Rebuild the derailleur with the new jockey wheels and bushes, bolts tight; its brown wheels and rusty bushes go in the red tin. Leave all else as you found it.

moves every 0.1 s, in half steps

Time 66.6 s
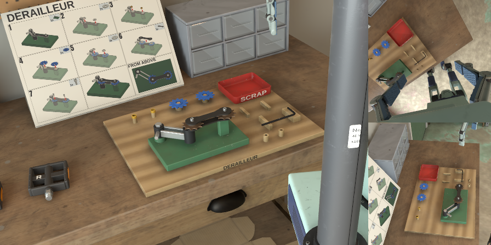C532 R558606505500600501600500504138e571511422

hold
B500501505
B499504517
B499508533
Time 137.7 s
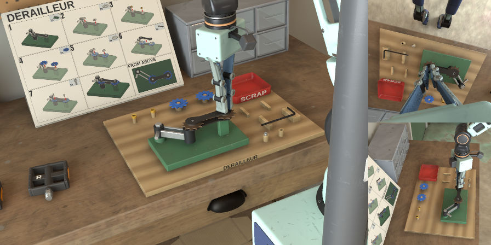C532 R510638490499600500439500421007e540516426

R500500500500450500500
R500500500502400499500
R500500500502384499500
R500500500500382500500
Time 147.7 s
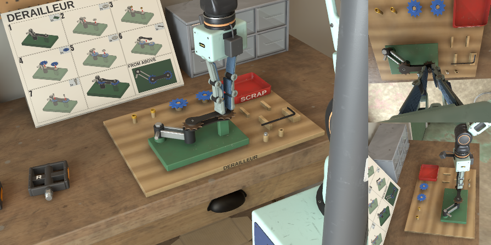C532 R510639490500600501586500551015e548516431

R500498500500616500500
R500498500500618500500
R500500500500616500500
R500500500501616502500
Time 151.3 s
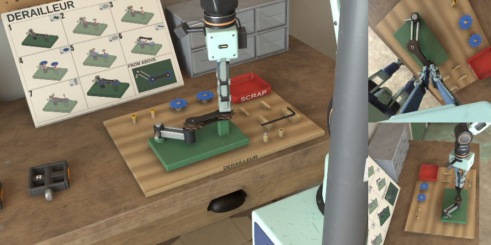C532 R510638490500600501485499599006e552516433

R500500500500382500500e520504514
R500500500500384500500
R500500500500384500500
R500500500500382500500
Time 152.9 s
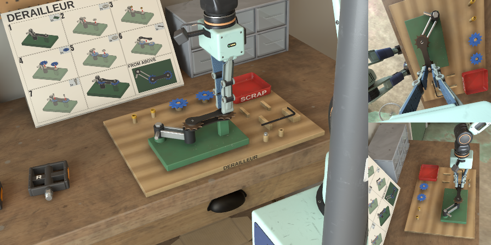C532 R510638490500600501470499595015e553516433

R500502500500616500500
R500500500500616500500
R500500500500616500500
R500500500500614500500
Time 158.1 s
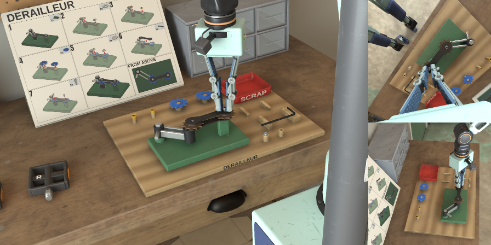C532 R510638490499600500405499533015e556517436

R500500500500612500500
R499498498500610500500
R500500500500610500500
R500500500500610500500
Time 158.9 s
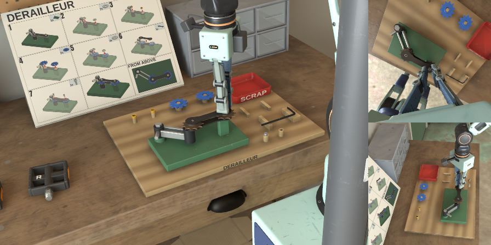C532 R510638490499600501544499590015e550515431

R500500500498610501500
R500500500500612500500
R500500500500612500500
R500500500500610500500
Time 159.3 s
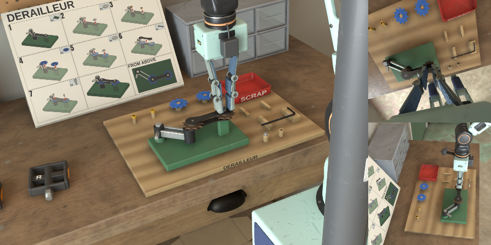C532 R510638490499600501597501526015e547515430

R500500500500610500500
R500500500500612500500
R500500500498610501500
R500500500498610501500
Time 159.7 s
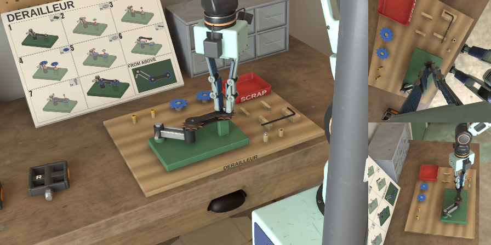C532 R510638490499600501584501445015e545515428

R500500500500608500500
R500500500500608500500
R500500500500610500500
R500500500499610498500
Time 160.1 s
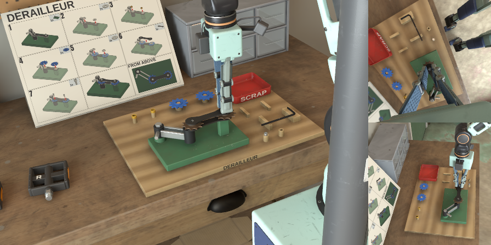C532 R511638490499600501515501401015e542515427

R499500498500602500485
R498500501500562500500
hold
R500500500
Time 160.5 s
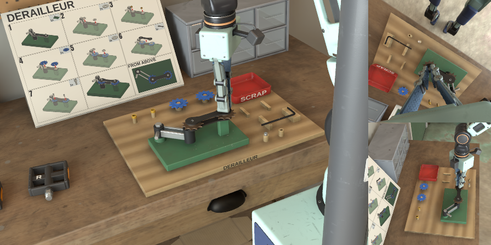C532 R510638490500600500466500406008e540516426

R500500500500492500500
R500500500500452500500
R500500500500410500500
R500500500500392500500e518498509
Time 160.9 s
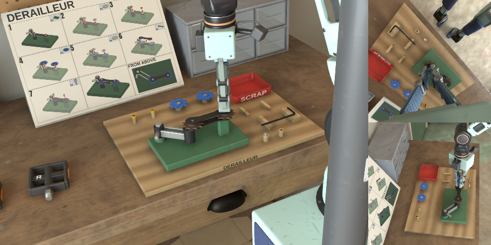C532 R510638490500600500502500400007e542516427

R500500500500392500500
R500500500501390502500
R500500500501388502500
R500500500500390500500
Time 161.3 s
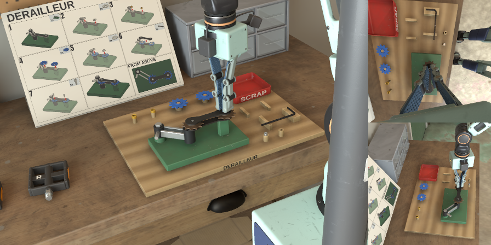C532 R510638490499600501576501435007e545515428

R500500500500392500500
R500500500500390500500
R500500500500392500500
R500500500500390500500
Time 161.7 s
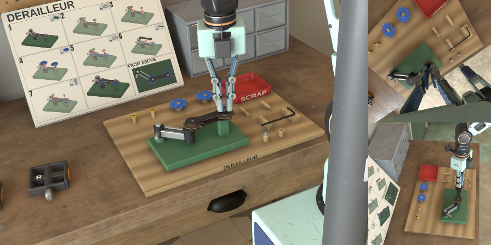C532 R510638490499600501599501512007e547515430

R500500500500388500500
R500500500502390499500
R500500500502390499500
R500500500500390500500
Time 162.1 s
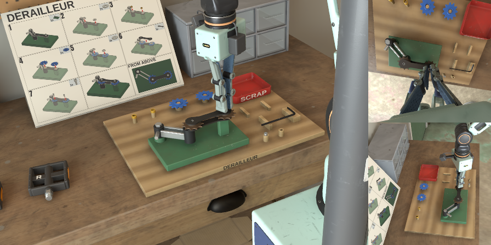C532 R510638490499600501556500583007e550515431

R500500500500390500500
R500500500500388500500
R500500500500390500500
R500500500500390500500
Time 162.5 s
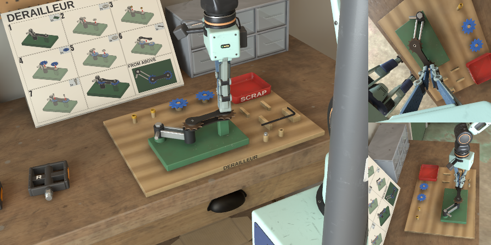C532 R510638490499600500476499597007e552516433

R500500500502390499500
R500500500500388500500
R500502500500392500500e521504516
R500502500500390500500
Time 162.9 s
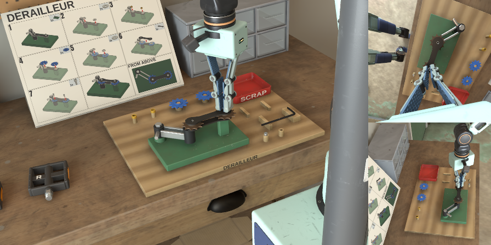C532 R510638490500600501412499547007e556516435

R500500500500398500500
R500500500500436500500
hold
R500500500500498500500
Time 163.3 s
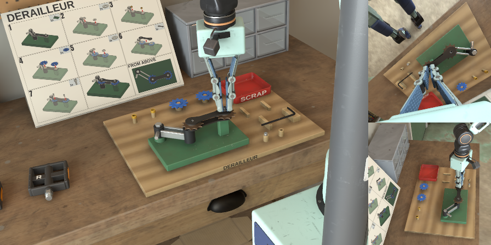C532 R510638490500600501400500499007e558517437

hold
hold
R500496500
R500494500
R500494500
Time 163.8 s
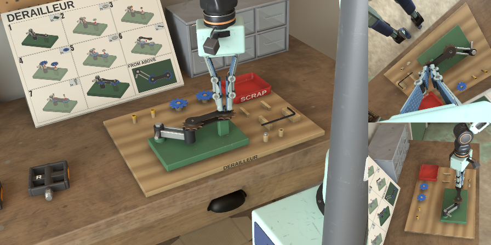C532 R510637490500600501400500499007e558517436

hold
hold
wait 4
R500494500
R502486499500504500500
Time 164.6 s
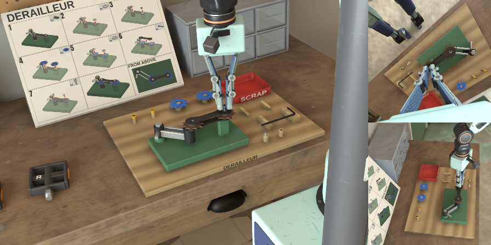C532 R510637490500600501400500499007e558516436

R508482499500522500500
R519482500500546500500
R530490500500574500500
R539500501500594500500
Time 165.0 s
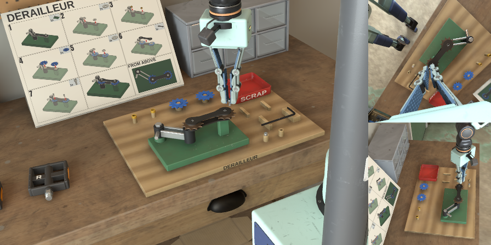C532 R514633490500600501406499533007e558515431

R541504502500602500500
R541504502499604498500
R542508500499604498500
R542516500500604500500
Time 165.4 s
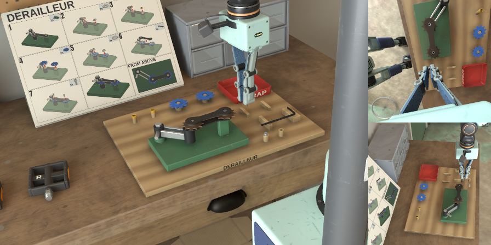C532 R524635490500600501458500591007e558513428

R540524501500604500500
R540530501500602500500
R541534502499604498500
R540534501500604500500
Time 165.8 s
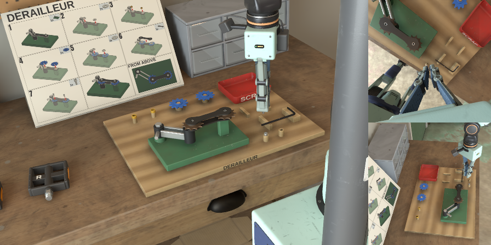C532 R533641491500600500535500594007e558514429

R540534501502604499500
R540532501502598499500
R530528500500574500500
R517524500500544500500
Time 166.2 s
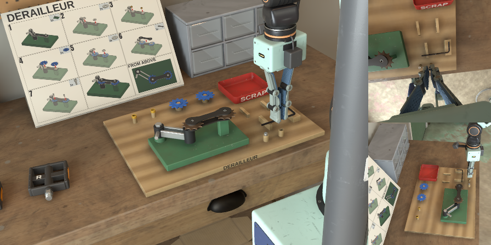C532 R541648491500600501587500549007e557515431

R506512500499518498500
R502504499
R500500500500500500500
hold
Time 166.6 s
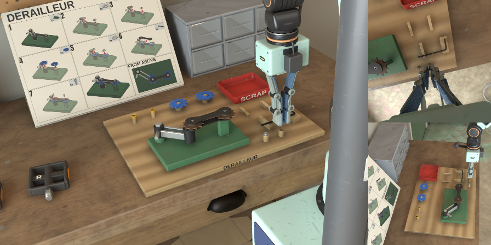C532 R542650491500600501591500542007e557515433

hold
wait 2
R500506500
R500510500
R500510500
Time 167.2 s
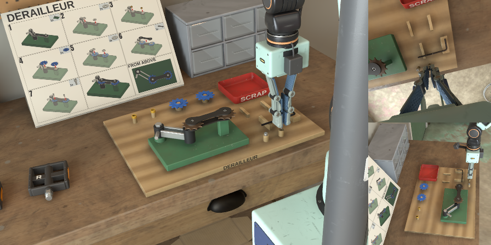C532 R542651491500600500591500542007e557516434

R500508500
R500508500
R500506500
R500504500
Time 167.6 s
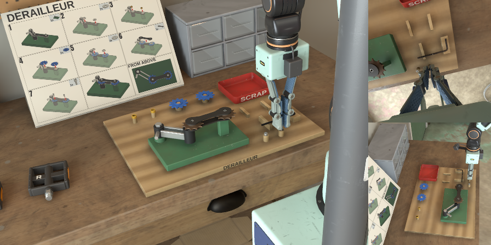C532 R542653491500600501591500542007e557516435

hold
hold
hold
R500506500
R500512500
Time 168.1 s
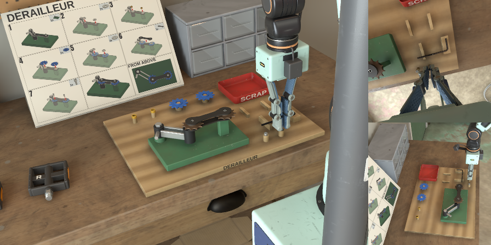C532 R542654491500600500591500542007e557516436

R500510500
R500504500
R500502500
hold
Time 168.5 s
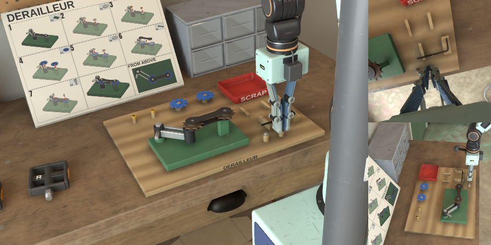C532 R542655491500600501591500542007e557517437

hold
hold
R500500500500502500510
hold
hold
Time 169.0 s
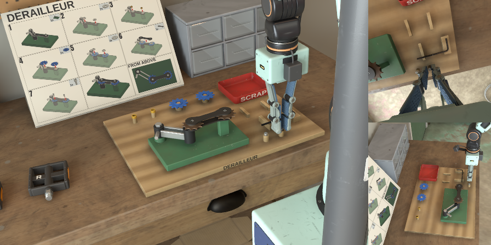C532 R542655491500600501591500541017e557517437

hold
hold
hold
R500488500
R497476499
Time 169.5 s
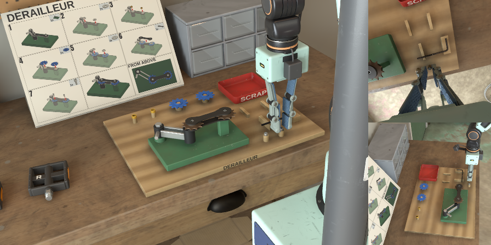C532 R542653491500600500591500541017e557517436

R489466498500512500500
R475460496500528500513
R452452496500552500500
R432448492500576500500
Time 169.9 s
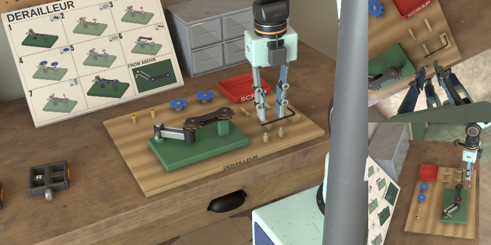C532 R534643490500600501599500512030e555514429

R425458491500586500500
R418468491500592500500
R416480491500594500500
R418492491501592502500
